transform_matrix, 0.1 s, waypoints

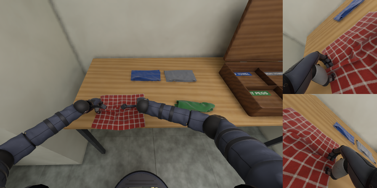R 552 10 14, 1 1 -100, 100 5 1, 23, tips 16 31 123, 23 68 125, 6 70 125, -10 41 59, -21 40 54. L 547 280 14, 1 0 -100, -100 -1 -1, 24, tips 15 -29 123, 23 -67 125, 6 -68 125, -10 -41 60, -21 -40 55. Base. Head 0 50. Camera 126 0 681, 64 0 -77, 0 -100 0
right matrix: -0.048 0.999 0.011 0.552 0.999 0.048 0.006 0.010 0.005 0.011 -1.000 0.014; gripper: 0.023; thumb: 0.016 0.031 0.123; index: 0.023 0.068 0.125; middle: 0.006 0.070 0.125; ring: -0.010 0.041 0.059; little: -0.021 0.040 0.054
left matrix: 0.010 -1.000 0.015 0.547 -1.000 -0.010 -0.001 0.280 0.001 -0.015 -1.000 0.014; gripper: 0.024; thumb: 0.015 -0.029 0.123; index: 0.023 -0.067 0.125; middle: 0.006 -0.068 0.125; ring: -0.010 -0.041 0.060; little: -0.021 -0.040 0.055
base: 0.000 0.000 0.000
head: 0.000 0.872

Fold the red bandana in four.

right matrix: -0.044 0.999 0.010 0.551 0.999 0.044 0.004 0.009 0.003 0.010 -1.000 0.012; gripper: 0.015; thumb: 0.016 0.036 0.122; index: 0.023 0.063 0.124; middle: 0.006 0.066 0.124; ring: -0.010 0.042 0.059; little: -0.021 0.040 0.055
left matrix: 0.018 -1.000 0.011 0.546 -1.000 -0.018 0.002 0.281 -0.002 -0.011 -1.000 0.011; gripper: 0.015; thumb: 0.016 -0.035 0.122; index: 0.023 -0.062 0.124; middle: 0.006 -0.063 0.124
head: 0.000 0.875
